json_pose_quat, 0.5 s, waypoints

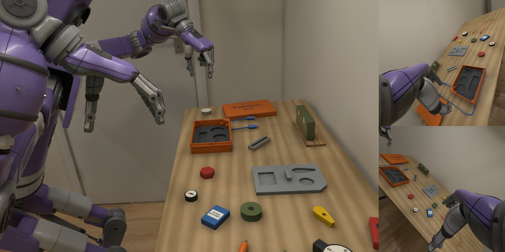R 274 -400 251, 0 0 -100, 100 0 0, 96, tips 15 -12 123, 21 106 124, 4 106 125, -13 107 122. L 512 57 184, 0 0 -100, -65 76 0, 36, tips 15 -12 124, 15 -82 125, 6 -44 74, -10 -40 66. Base. Camera 307 -918 451, 14 90 -41, 97 -20 -11
{"right": {"position": [0.274, -0.400, 0.251], "rotation": [0.000, -0.707, -0.707, 0.000], "gripper": 0.096, "thumb": [0.015, -0.012, 0.123], "index": [0.021, 0.106, 0.124], "middle": [0.004, 0.106, 0.125], "ring": [-0.013, 0.107, 0.122]}, "left": {"position": [0.512, 0.057, 0.184], "rotation": [0.002, -0.344, 0.939, 0.000], "gripper": 0.036, "thumb": [0.015, -0.012, 0.124], "index": [0.015, -0.082, 0.125], "middle": [0.006, -0.044, 0.074], "ring": [-0.010, -0.040, 0.066]}, "base": [0.000, 0.000, 0.000]}

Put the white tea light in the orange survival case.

{"left": {"position": [0.533, 0.135, 0.123], "rotation": [0.001, -0.060, 0.998, -0.003], "thumb": [0.015, -0.011, 0.124], "middle": [0.006, -0.044, 0.075], "ring": [-0.010, -0.040, 0.065]}}
